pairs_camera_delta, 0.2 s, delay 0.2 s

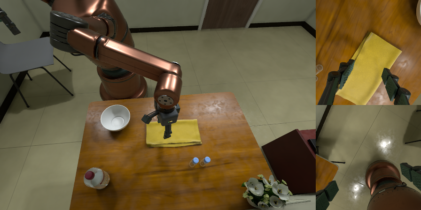R -619 -325 615, -1 55 84, -77 -54 34, 138. L 25 101 661, -2 54 84, -32 -80 51, 69. Camera 739, 1 -54 -84

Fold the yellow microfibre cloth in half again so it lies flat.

R: position x=+0 y=+0 z=+0 | L: position x=+35 y=-19 z=-10 rotation rx=+0.4 ry=-10.6 rz=-16.4 grip=+13
